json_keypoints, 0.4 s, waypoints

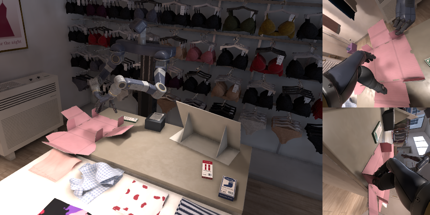R 487 -119 47, 64 0 -77, 0 100 0, 0, tips 13 38 124, 21 50 126, 2 51 123, -10 42 56, -22 41 51. L 601 69 140, 2 11 -99, -27 96 10, 96, tips 15 12 123, 21 -106 124, 4 -106 125, -12 -106 122, -28 -103 103. Base. Camera 1716 939 820, -84 -36 -41, -42 90 7
{"right": {"points": [409.6, -118.9, 139.4, 486.7, -129.1, 47.4, 486.7, -109.1, 47.4], "thumb": [12.7, 38.3, 123.7], "index": [20.5, 50.3, 125.6], "middle": [1.7, 50.6, 123.3], "ring": [-9.7, 42.3, 55.9], "little": [-22.0, 41.4, 50.8]}, "left": {"points": [598.8, 56.0, 258.9, 584.7, 124.6, 145.5, 616.5, 13.7, 133.8], "thumb": [15.0, 12.5, 122.9], "index": [20.8, -105.9, 124.1], "middle": [4.1, -106.2, 125.4], "ring": [-12.3, -106.4, 121.6], "little": [-27.5, -102.9, 103.0]}, "base": [0.0, 0.0, 0.000]}

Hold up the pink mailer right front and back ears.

{"right": {"points": [409.4, -119.2, 139.0, 486.6, -129.3, 47.1, 486.5, -109.3, 47.1], "thumb": [18.7, 66.3, 110.8], "index": [19.3, 34.3, 118.1], "middle": [4.7, 40.2, 117.4], "ring": [-9.8, 42.6, 55.6], "little": [-21.7, 41.4, 50.7]}, "left": {"points": [602.2, 38.0, 254.6, 597.5, 105.7, 139.9, 620.8, -7.6, 130.8], "thumb": [14.9, 12.6, 123.2], "index": [20.7, -106.0, 124.5], "middle": [4.2, -106.0, 125.3], "ring": [-12.6, -106.0, 121.4], "little": [-27.7, -104.2, 102.2]}, "base": [-0.1, 0.0, 0.000]}
